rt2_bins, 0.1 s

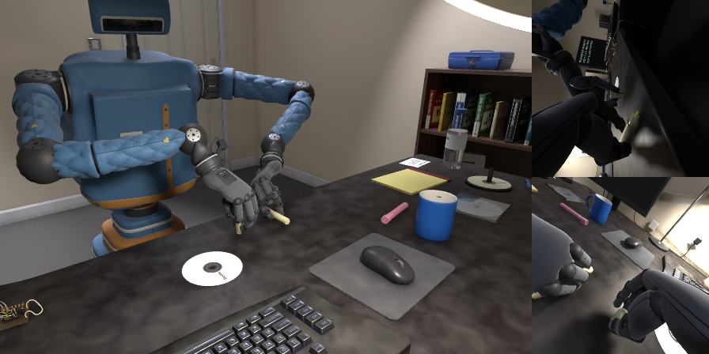R 600 43 29, -4 11 -99, 96 27 0, 16, tips 17 30 124, 25 65 124, 6 61 125, -13 40 67. L 591 151 18, 71 -3 -70, -16 97 -20, 5, tips 16 -30 124, 24 -58 126, 6 -44 75, -13 -40 67. Camera 1236 -378 407, -74 58 -33, 62 79 -1

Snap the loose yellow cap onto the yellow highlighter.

0 128 128 128 128 128 128 213 129 128 128 128 127 128 128 128 128 128 128 128 128 128 128 128 128 128 255 128 125 127 128 131 127 128 128 126 128 128 126
